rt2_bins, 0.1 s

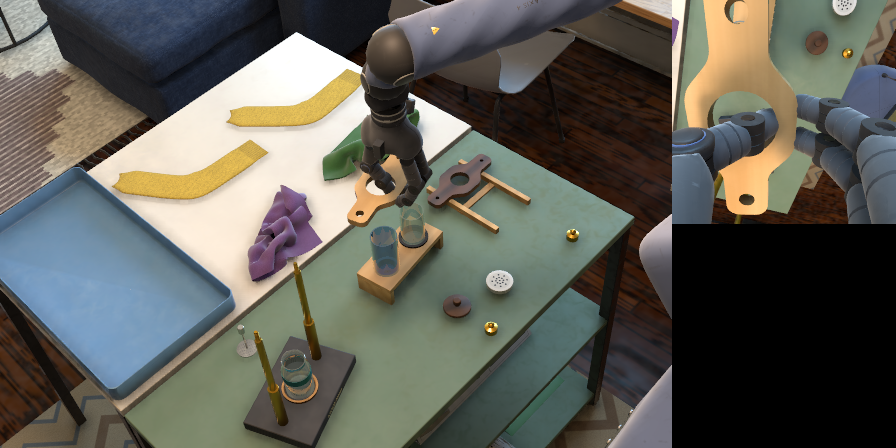R 742 -25 385, 0 -1 -100, -91 -41 0, 6, tips 0 -14 176, 15 14 178, -15 15 177. Camera -234 614 1576, 60 -31 -73, -56 -82 -11

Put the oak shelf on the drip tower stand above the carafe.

0 125 144 129 128 128 128 255 128 128 128 128 128 128 128 128 128
